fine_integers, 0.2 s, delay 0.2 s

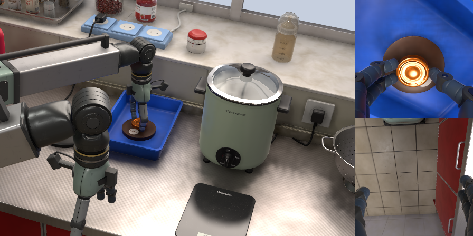R 564 88 284, 0 0 -100, 0 100 0, 126, tips 0 -75 146, 12 74 147, -12 74 147. L 437 754 41, 2 2 -100, 53 -85 0, 43, tips 0 30 145, 12 -30 146, -12 -30 146. Camera 873 -632 1063, -19 80 -57, 96 28 9
56397,8825,28395,-1,31416,-27,12610,0,-7487,14559,1151,7361,14675,-1152,7361,14675,43731,75394,4124,-30124,-8610,-427,4280,0,2976,14503,1151,-2984,14618,-1151,-3043,14615

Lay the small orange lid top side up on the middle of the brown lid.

56402,8805,28393,2,31415,-11,12610,0,-7487,14560,1152,7360,14675,-1151,7360,14675,43713,75377,3185,-30125,-8608,-428,2809,0,1751,14213,1151,-2061,14448,-1151,-2084,14445
